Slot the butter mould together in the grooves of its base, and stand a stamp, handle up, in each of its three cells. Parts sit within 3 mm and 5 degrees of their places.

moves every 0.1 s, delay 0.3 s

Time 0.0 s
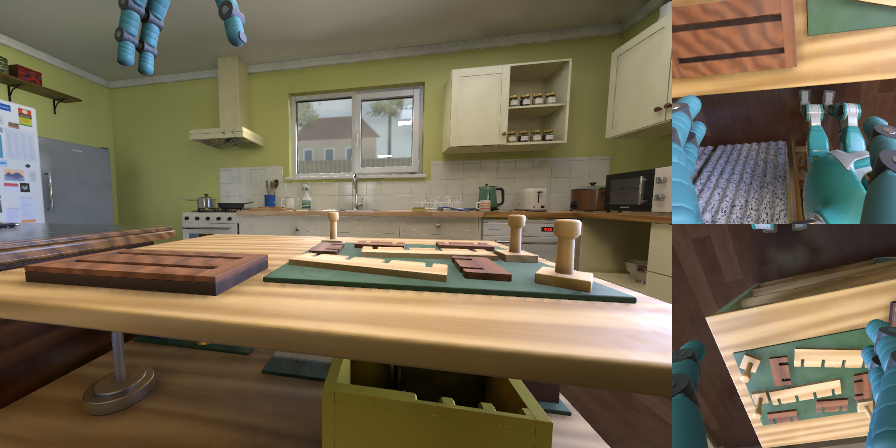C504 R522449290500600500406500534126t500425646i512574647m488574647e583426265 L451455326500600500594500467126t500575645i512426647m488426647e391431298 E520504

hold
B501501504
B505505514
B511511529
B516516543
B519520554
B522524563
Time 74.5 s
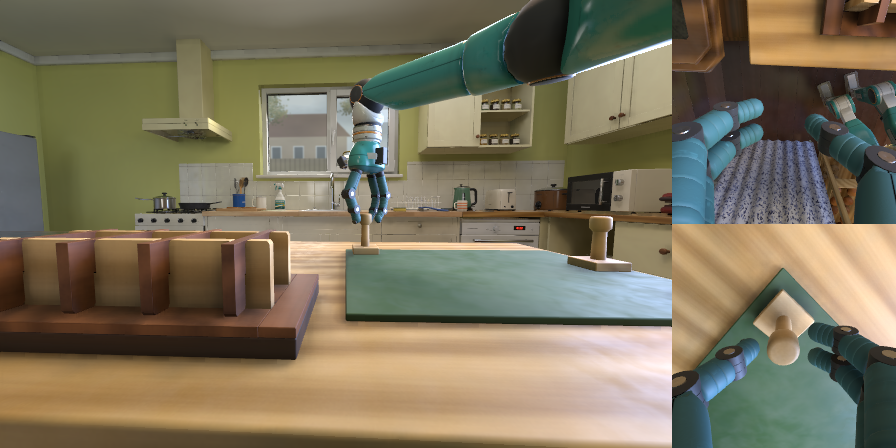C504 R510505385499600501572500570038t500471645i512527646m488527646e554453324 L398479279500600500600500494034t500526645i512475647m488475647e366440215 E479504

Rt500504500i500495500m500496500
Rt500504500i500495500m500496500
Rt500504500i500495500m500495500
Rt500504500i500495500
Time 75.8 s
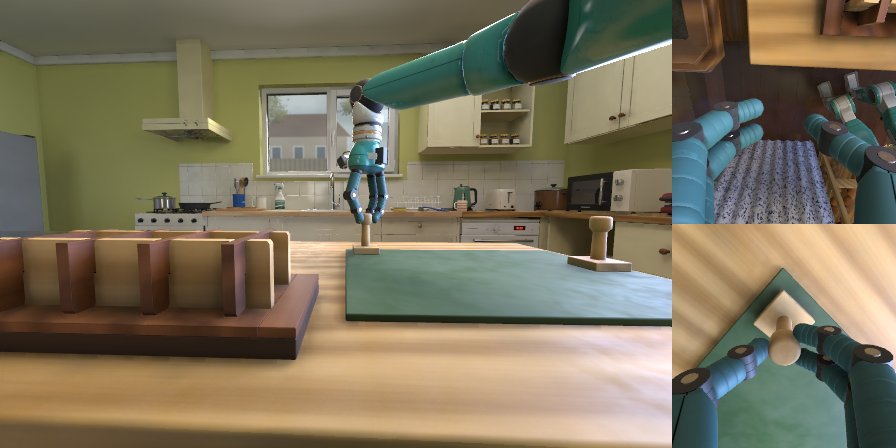C504 R510505385499600501572500570017t500481645i512515647m488515646e554453324 L398479279500600500600500494034t500526645i512475647m488475647e366440215 E479504

hold
R499490495e502491498 Le500500500
R495480488501501500500
R485476473502501501500
R476478459502501502500
R472479450503501503500
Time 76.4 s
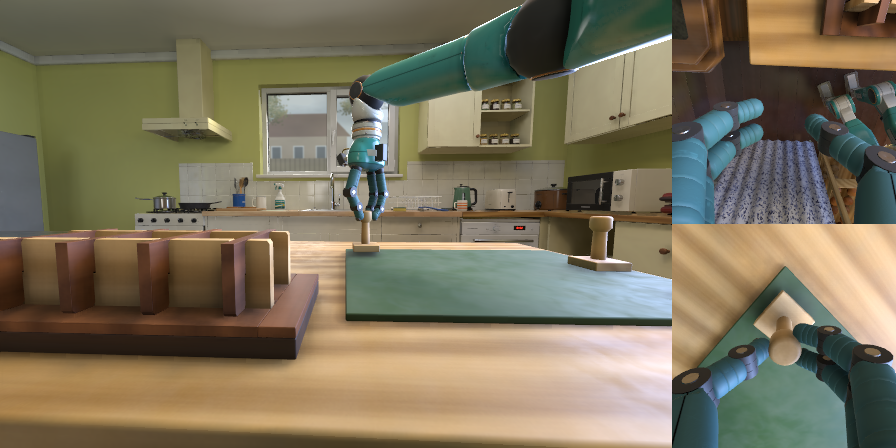C504 R510503384499600501572500570017t500481645i512515646m488515646e555452324 L398479279500600500600500494034t500526645i512475647m488475647e366440215 E479504

R472480446503501503500t500508497i500493497m500494498e515483492
R471481446503500503500t500509497i500492497e508482492
R471482446502500503500t500510497m500493498 Le501497498
R470482447502501503500
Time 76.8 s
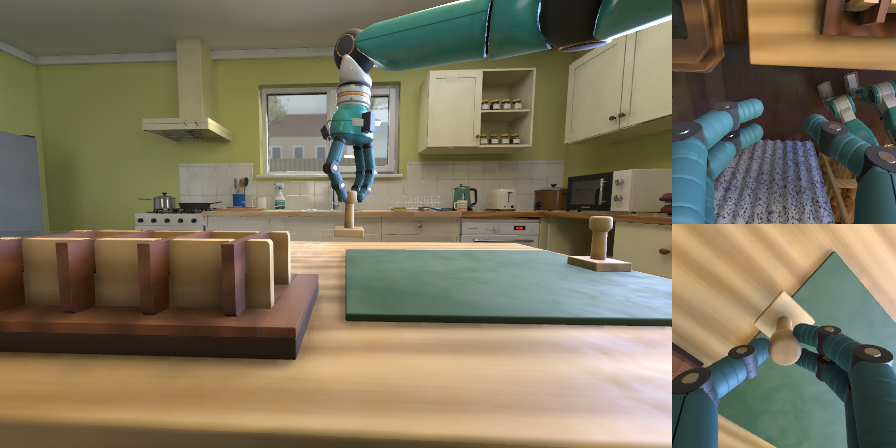C504 R499493365496600506573499569017t500481645i512515646m488515646e562445321 L398479279500600500600500494034t500526645i512475647m488475647e366440215 E479504

R470482448502501503500
R470484447502501502500
R471486446503501502500
R470488445503500503500e479481493
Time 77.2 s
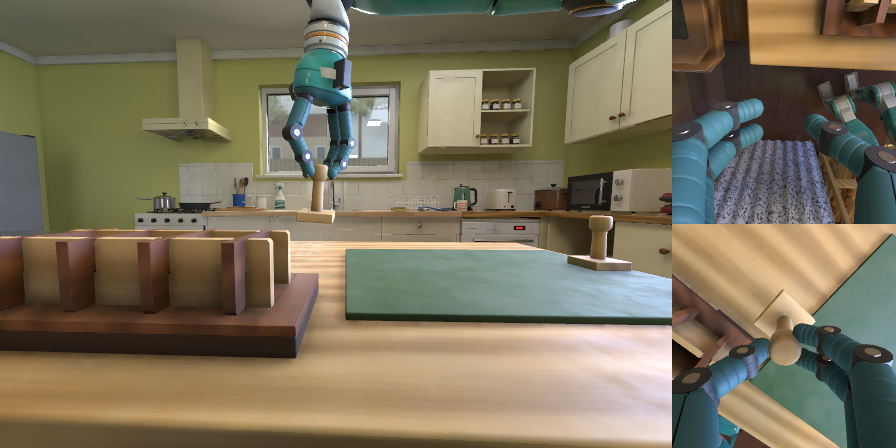C504 R486485343492599511573499568016t500482645i512515646m488515646e563438318 L398479279500600500600500494034t500526645i512475647m488475647e366439214 E479504

R471492447502500503500
R477505458502500502500
R485516472501500502500
R493514487
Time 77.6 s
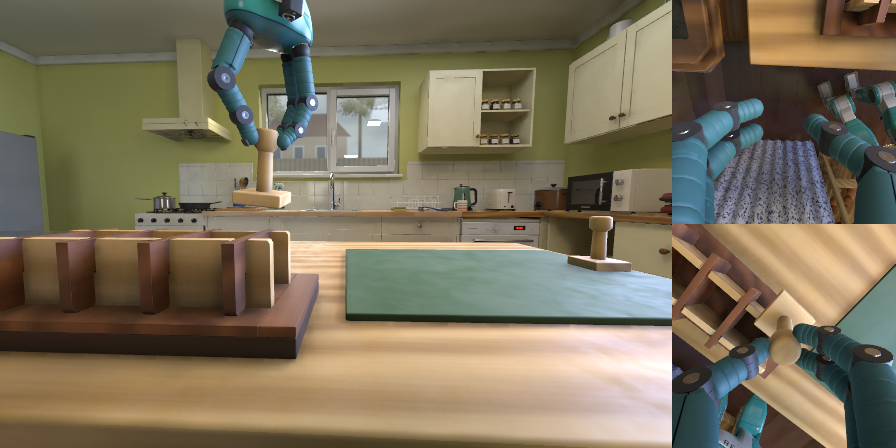C504 R474479319489598515574498567016t500482645i512515646m488515646e556431316 L398479279500600500600500494034t500526645i512475647m488475647e366439214 E479504

R498506496
R500501499500500500500
hold
hold
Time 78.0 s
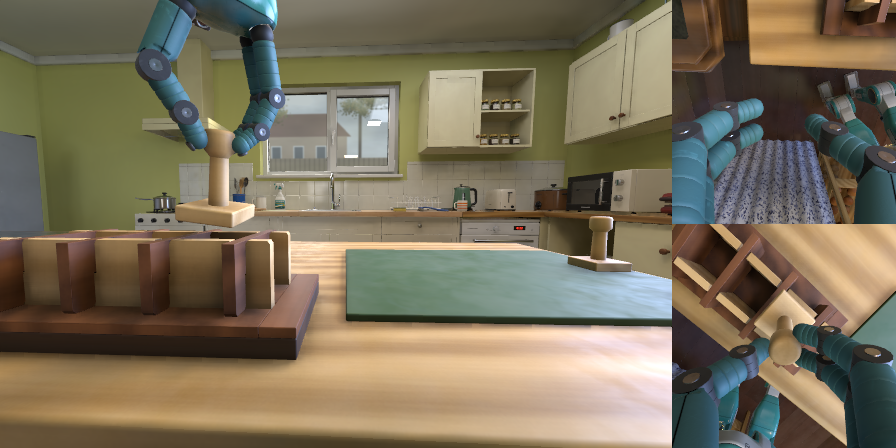C504 R468483309487598517574498567016t500482645i512515646m488515646e549429315 L398479279500600500600500494034t500526645i512475647m488475647e366439214 E479504

R501502501
R502505502499500501500
R502507502
R502506500500500501500
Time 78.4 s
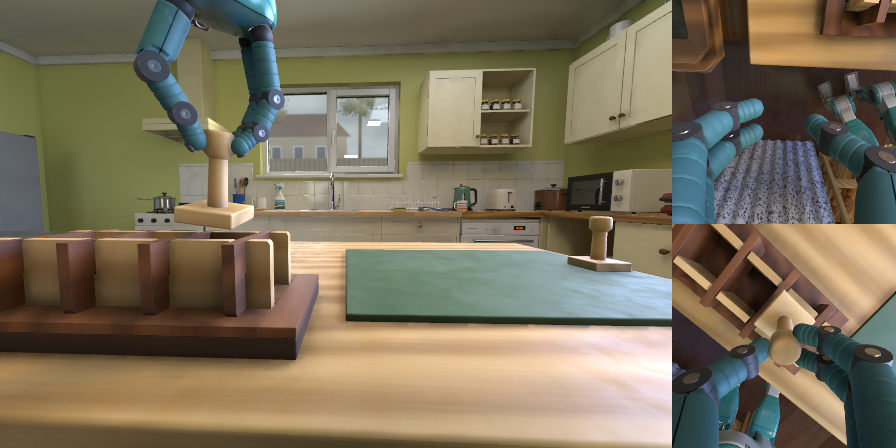C504 R468484309487598517574498567016t500482645i512515646m488515646e549429315 L398479279500600500600500494034t500526645i512475647m488475647e366439214 E479504

R504504497
R505502495
R503502497498500498500
R499504501495500495500
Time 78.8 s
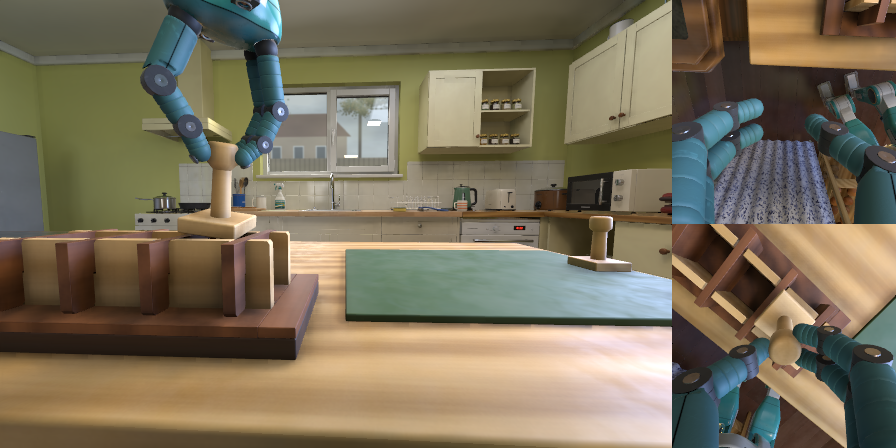C504 R469486309486598516574500567016t500482645i512515646m488515646e550431316 L398479279500600500600500494034t500526645i512475647m488475647e366439214 E479504

R495508505493500493500
R493512507492500493500
R494517507493500494500
R494521506494500495500
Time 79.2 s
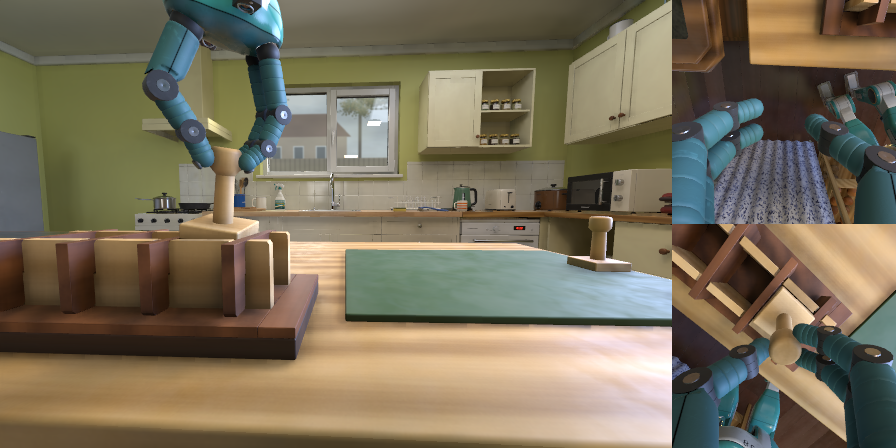C504 R470488309490599512574499567016t500482645i512515646m488515646e549431317 L398479279500600500600500494034t500526645i512475647m488475647e366439214 E479504

R495521504497500497500
R497519502e495506502
R499514501
R500508501
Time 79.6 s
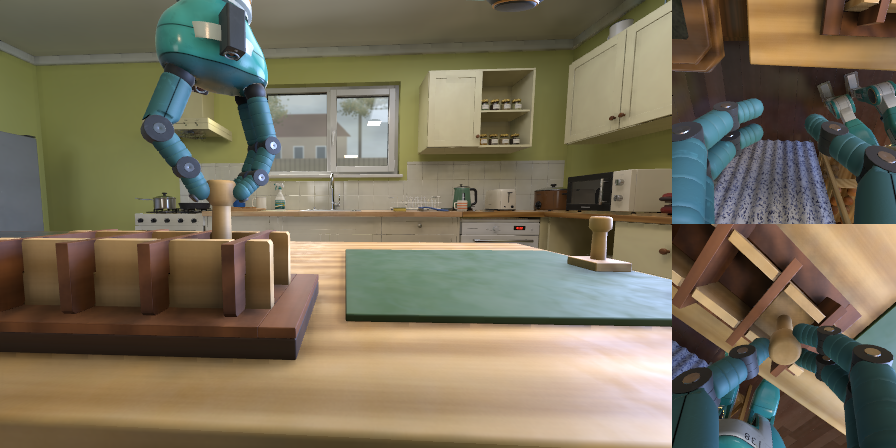C504 R467495311499600502574500567016t500482645i512515646m488515646e543436319 L398479279500600500600500494034t500526645i512475647m488475647e366439214 E479504

R500504501
hold
hold
R500500500t500505498i500496499m500497499
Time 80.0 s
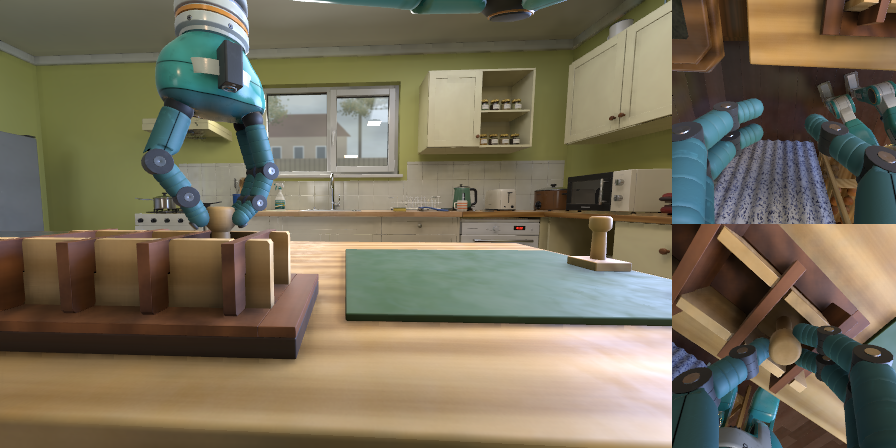C504 R467501312499600502574499567016t500482645i512515646m488515646e541438320 L398479279500600500600500494034t500526645i512475647m488475647e366439214 E479504

Rt500499500i500499500m500499500
R500499500t500498500i500502500m500502500
R501495500t500497500i500503500m500503500
R504479502t500497500i500504500m500504500
R511464505t500493500i500509500m500509500
R531469510t500489500i500513500m500513500
R552483516499500499500t500491500e552495497
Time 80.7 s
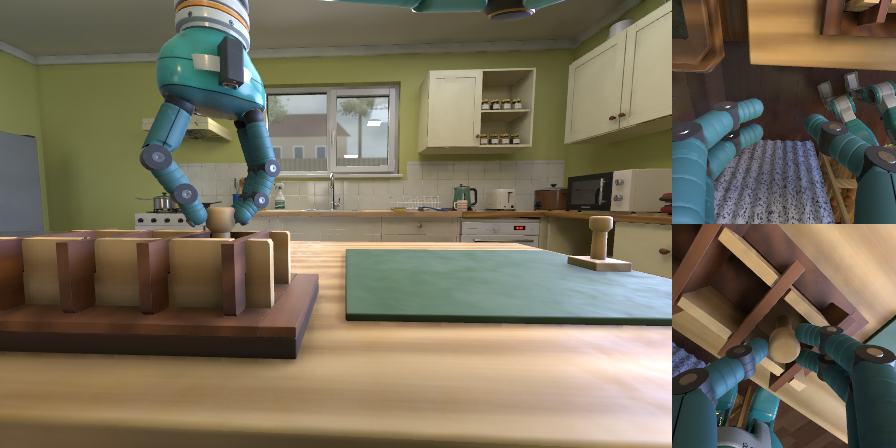C504 R467499312499600502574499567021t500479645i512517647m488517646e542438319 L398479279500600500600500494034t500526645i512475647m488475647e366439214 E479504

R564493519m500508500e562501495
R565497518e563505491
R563501517e560509488
R561505517i500501500e557511484
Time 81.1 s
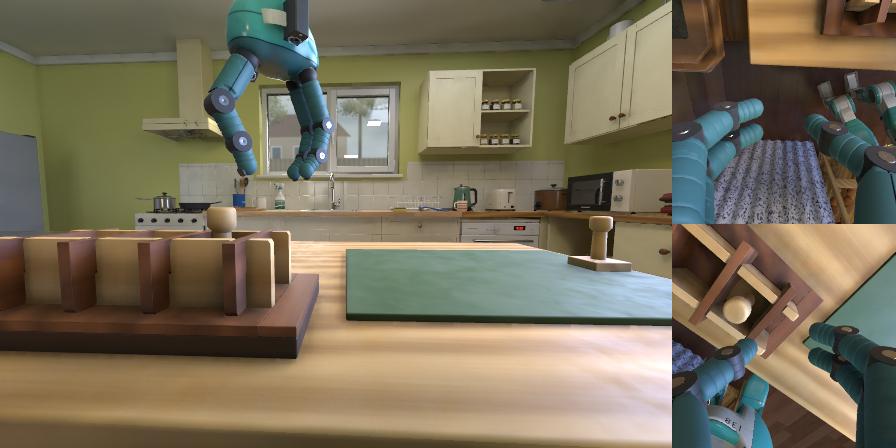C504 R483488317499600502574500567043t500468645i512529647m488529646e555434318 L398479279500600500600500494034t500526645i512475647m488475647e366439214 E480504

R562505518e555511479
R564505519e551511475
R563505520
R562507520
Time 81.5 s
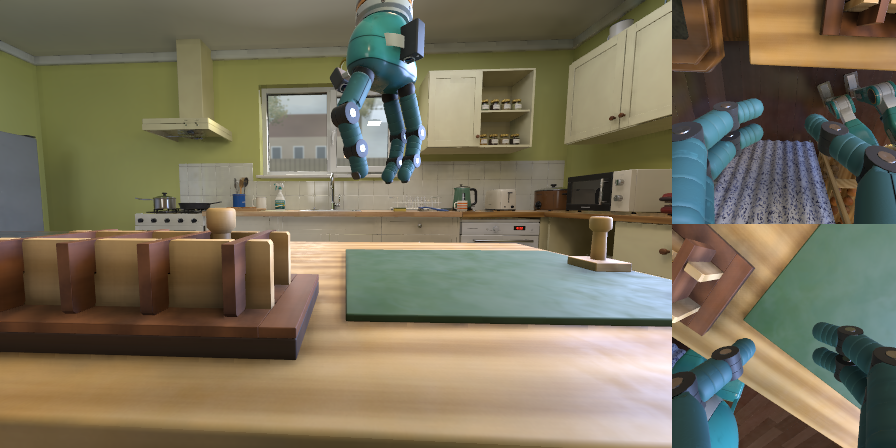C504 R507488323499600502574500567046t500468645i512531647m488531646e581438313 L398479279500600500600500494034t500526645i512475647m488475647e366439214 E479504

R562505519499500499500
R561503519
R561504520
R562504520
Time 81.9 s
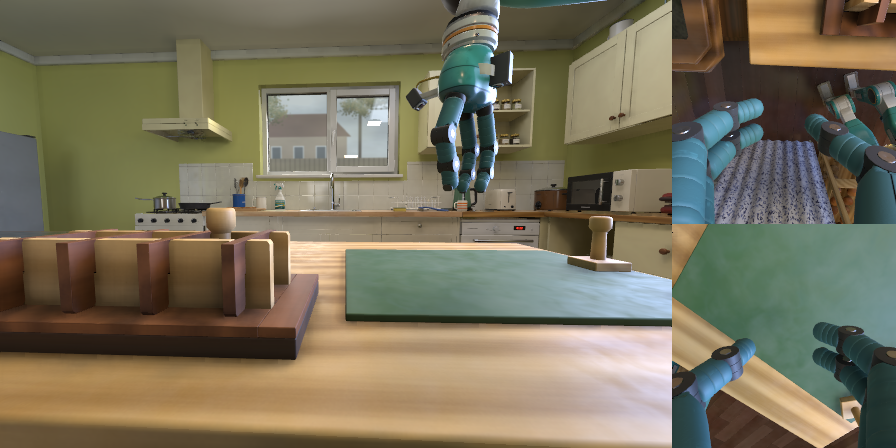C504 R537491333499600501574500567047t500468645i512531647m488532646e602443301 L398479279500600500600500494034t500526645i512475647m488475647e366439214 E479504

R562505520
R562506519
R563506520
R561505520500500499500
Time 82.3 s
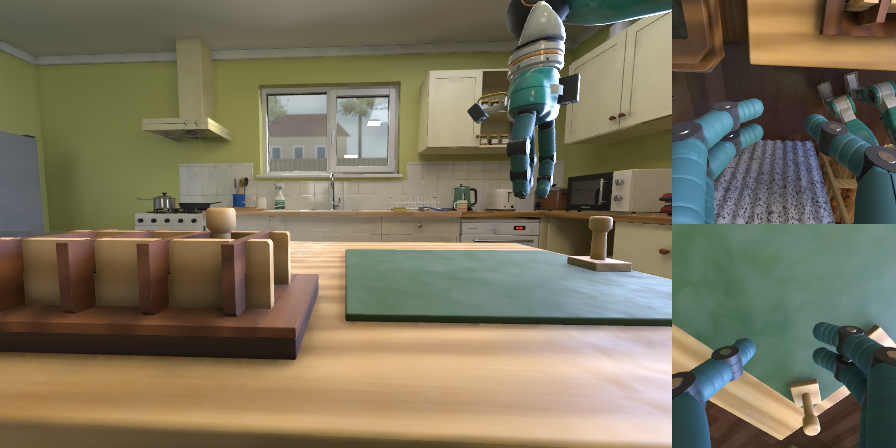C504 R564493341499600500574500567047t500468645i512531647m488532646e614447289 L398479279500600500600500494034t500526645i512475647m488475647e366439214 E479504

R553508517
R542510513
R524507508
hold
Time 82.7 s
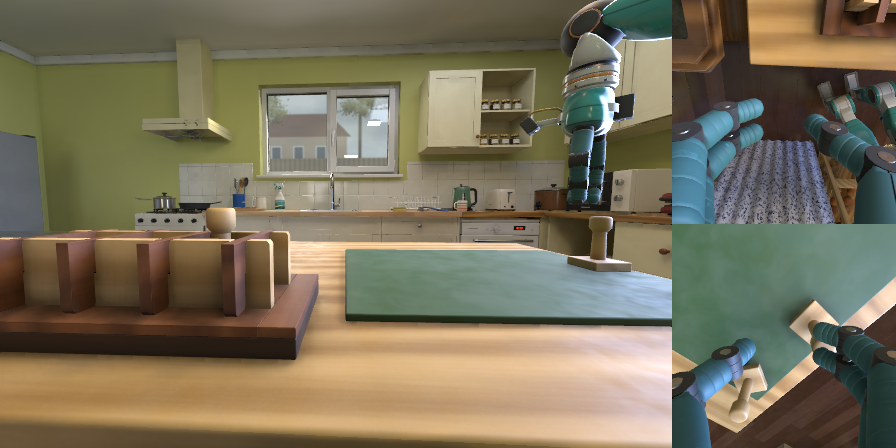C504 R590495350499600500574500567047t500468645i512531647m488532646e619448282 L398479279500600500600500494034t500526645i512475647m488475647e366439214 E479504

hold
R499500500
R500501500
R499505498
